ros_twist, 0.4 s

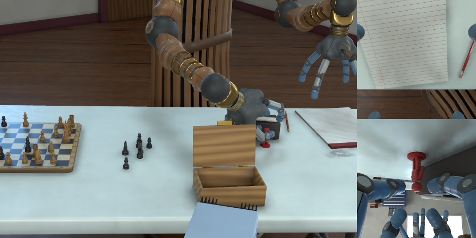R 540 -423 79, 14 81 -57, -63 52 58, 54, tips 0 -37 179, 37 0 179, 0 37 179, -37 0 179. L 578 -104 128, 0 0 -100, 0 -100 0, 195, tips 0 110 179, 110 0 179, 0 -110 179, -110 0 179. Camera 1402 -1882 811, -59 70 -40, 75 65 4

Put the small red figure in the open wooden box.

right_twist: {linear: {x: 0.002, y: 0.012, z: -0.014}, angular: {x: 0.00, y: 0.00, z: 0.00}}
right_gripper: {position: 0.026}
right_thumb: {thumb_x: 0.000, thumb_y: 0.038, thumb_z: 0.000}
right_index: {index_x: -0.036, index_y: 0.000, index_z: 0.000}
right_middle: {middle_x: 0.000, middle_y: -0.037, middle_z: 0.000}
right_ring: {ring_x: 0.037, ring_y: 0.000, ring_z: 0.001}
left_twist: {linear: {x: 0.000, y: 0.000, z: 0.000}, angular: {x: 0.00, y: 0.00, z: 0.00}}
left_gripper: {position: 0.195}
left_thumb: {thumb_x: 0.000, thumb_y: 0.000, thumb_z: 0.000}
left_index: {index_x: 0.000, index_y: 0.000, index_z: 0.000}
left_middle: {middle_x: 0.000, middle_y: 0.000, middle_z: 0.000}
left_ring: {ring_x: 0.000, ring_y: 0.000, ring_z: 0.000}
